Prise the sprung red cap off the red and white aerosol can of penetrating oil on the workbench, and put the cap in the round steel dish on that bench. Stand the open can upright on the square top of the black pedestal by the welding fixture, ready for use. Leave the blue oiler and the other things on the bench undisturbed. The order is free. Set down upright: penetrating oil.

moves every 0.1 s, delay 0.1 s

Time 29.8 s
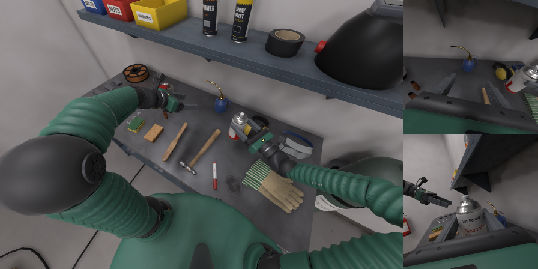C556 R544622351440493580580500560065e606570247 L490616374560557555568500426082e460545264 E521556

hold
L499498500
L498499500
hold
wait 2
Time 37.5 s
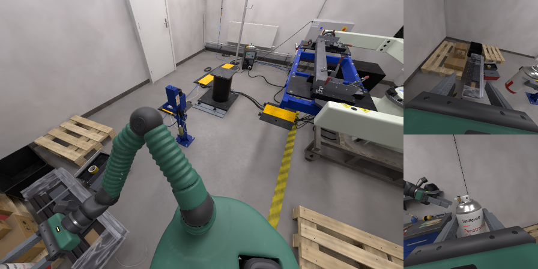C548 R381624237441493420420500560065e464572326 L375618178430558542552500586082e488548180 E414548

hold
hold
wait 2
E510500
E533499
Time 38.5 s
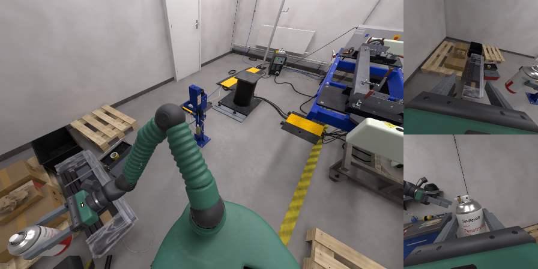C548 R388624273420493441441500581065e493573334 L365619219445557561575500567082e473548187 E431547

E643494
E636494
E616495
E587496
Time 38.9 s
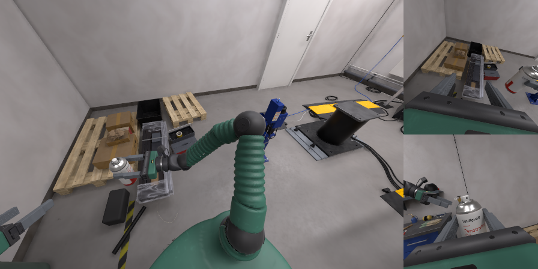C546 R426625327401493491491500600065e547573325 L378619293485557580598500518082e455548210 E462546

E551497
hold
hold
hold
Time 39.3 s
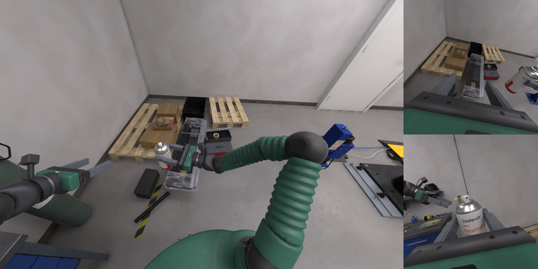C545 R458625346403493521521500598065e573573308 L402619328510557581599500488082e450549226 E480545

hold
hold
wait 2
B501498498
B504494494
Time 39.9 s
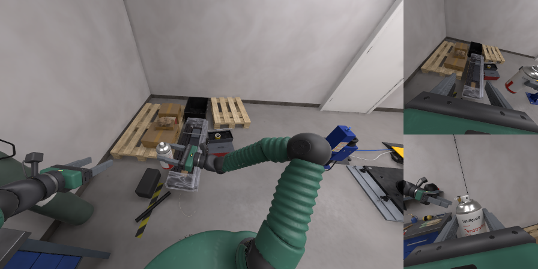C545 R458625347403493522522500598065e574573308 L402619329510557581599500488082e451549227 E480545

B507490490
B509487487
B512483483
B515479478
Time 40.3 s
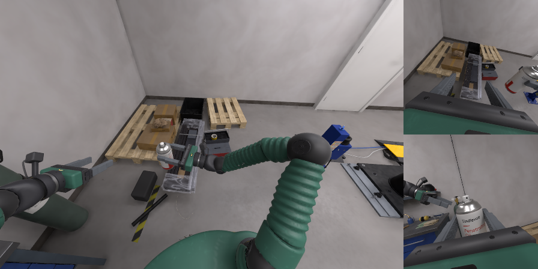C545 R459625347403493522522500598065e574573308 L403619329510557581599500488082e451549227 E480545

B517475475
B519472471
B521468467
B523464464
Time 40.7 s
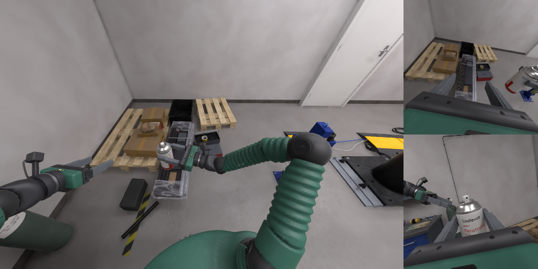C545 R459625347403493522522500598065e572573307 L403619329510557581599500488082e450549224 E480545

B526461461
B528459458
B529456455
B531452453
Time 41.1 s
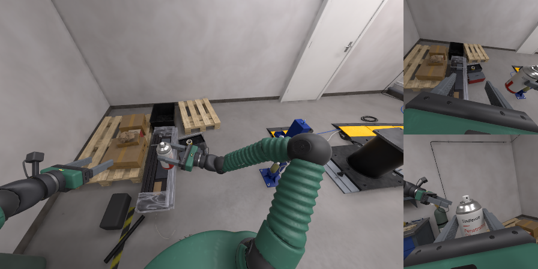C545 R459625347403493522522500598065e575573308 L403620329510558581599500488082e452549226 E480545

B532450450
B533448447
B535445445
B537443444
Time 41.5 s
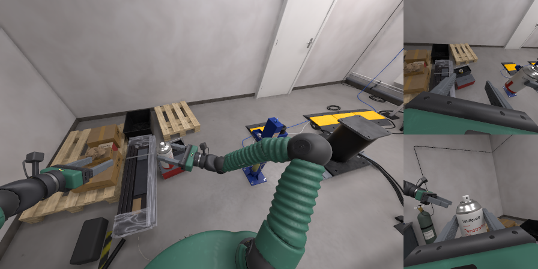C545 R459625347403493522522500598065e575573308 L403619329510557581599500488082e452549227 E480545

B537442442
B537441441
B538440440
B539439439
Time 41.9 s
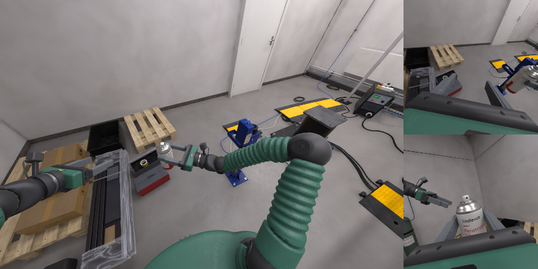C545 R459625347403493522522500598065e574573308 L403619329510558581599500488082e451549226 E480545

B539438438
B539437438
B540437438
B540438438
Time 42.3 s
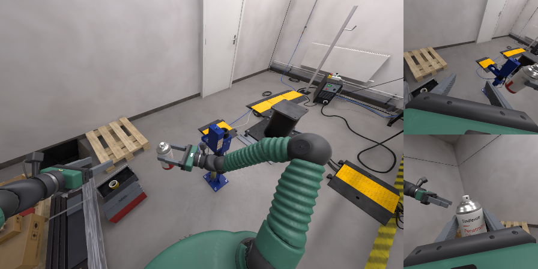C545 R459625347403493522522500598065e574573308 L403619329510558581599500488082e451549226 E480545

B539439438
B538439439
B537440441
B537441442
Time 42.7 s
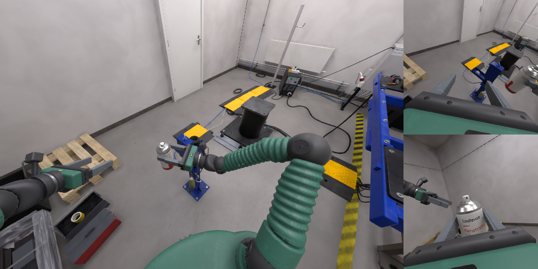C545 R458625346403493521522500598065e574573307 L403620328510558581599500488082e451549226 E480545

B536443443
B535445444
B534447446
B533449449
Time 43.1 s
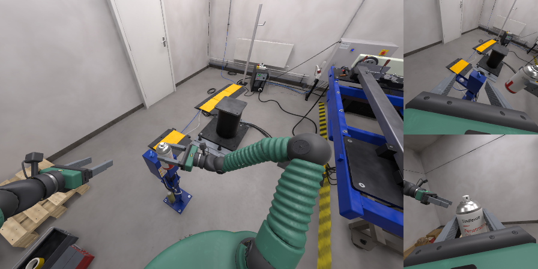C545 R458625346403493521521500598065e570573305 L402619328510558581599500488082e449549221 E480545

B532452452
B530454454
B528457457
B526460460
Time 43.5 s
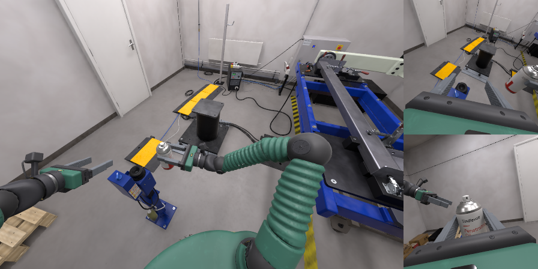C545 R458625346403493521521500598065e573573307 L402619328510558581599500488082e450549226 E480545

B524464463
B522467466
B520470470
B518474474
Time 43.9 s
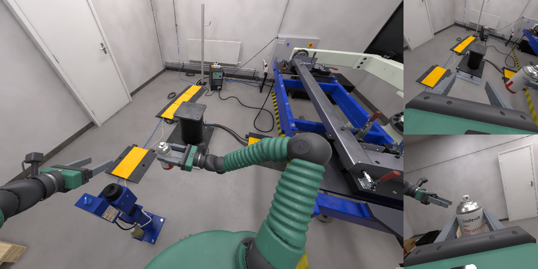C545 R458625346403493521521500598065e573573307 L402619328510558581599500488082e450549226 E480545

B515478477
B512481481
B510485485
B508489489
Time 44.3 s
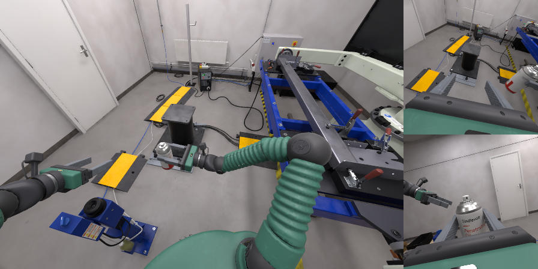C545 R458625346403493521521500598065e572573307 L402619328510558581599500488082e449549226 E480545

B505493492
hold
hold
hold
